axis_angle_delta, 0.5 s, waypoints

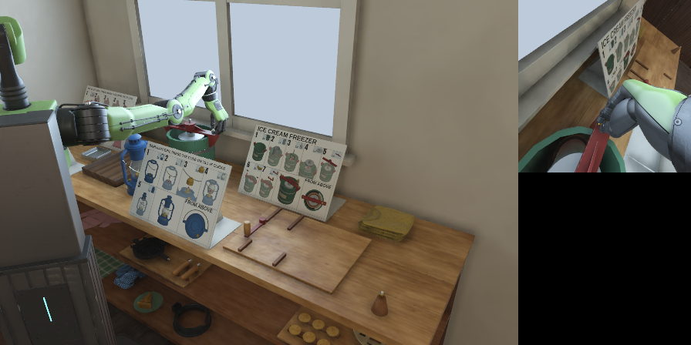R 554 -587 251, 33 23 -92, -66 -64 -40, 1, tips 9 36 124, 21 44 124, 4 59 125, -12 56 121. Base. Camera -1169 -380 918, 87 -20 -46, -23 -97 -2

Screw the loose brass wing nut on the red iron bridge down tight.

position: 0.1 0.0 0.1; rotation: 0.14 -0.14 -0.98 3.6; gripper: 0.0; thumb: 0.3 0.5 -0.1; index: -0.1 -0.2 -0.1; middle: 0.0 -0.1 0.0; ring: 0.0 0.0 0.0
base: 0.0 0.0 0.0
